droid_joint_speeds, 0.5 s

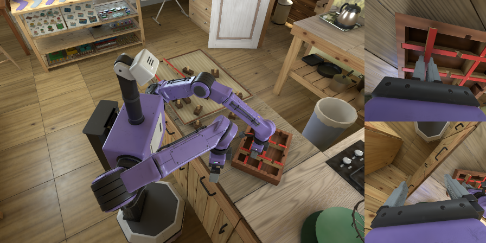R joints 170 31 41 106 4 -107 77, 392 -161 337, 0 0 -100, 0 100 0, 94. L joints 128 -13 9 67 20 -70 16, 604 97 79, 0 0 -100, 33 95 0, 11. Torso joints 760. Base. Camera 347 -594 1067, -11 65 -75, 99 16 0

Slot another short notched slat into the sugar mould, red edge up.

[0.00, 0.00, 0.00, 0.00, 0.00, 0.00, 0.00, 0.00, 0.00, 0.00, 0.00, 0.01, 0.00, 0.01, -0.01, 1.00, 0.000, 0.000, 0.000, 0.000]
